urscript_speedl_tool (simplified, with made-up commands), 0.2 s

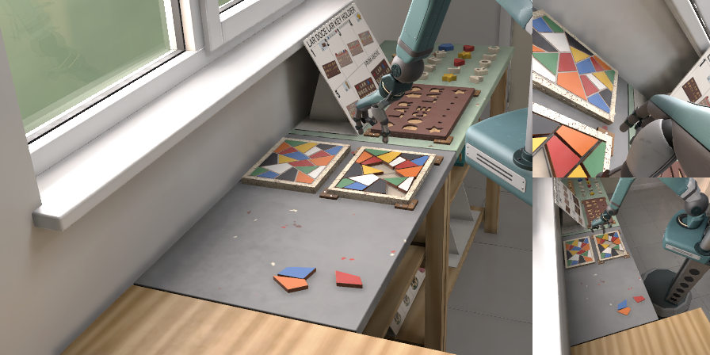R 210 796 1828, 6 99 9, -67 -3 74, 44, tips 15 7 125, 15 87 126, 6 43 74. Base. Camera 866, -4 44 90, 100 8 0

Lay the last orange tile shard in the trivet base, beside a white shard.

speedl(in_tool([0.100, -0.045, -0.020, -0.02, 0.01, -0.16]), a=5)
rq_move(153)
set_thumb([0.000, 0.000, 0.000])
set_index([0.000, 0.000, 0.000])
set_middle([0.000, 0.000, 0.000])
set_base([0.000, 0.000, 0.00])
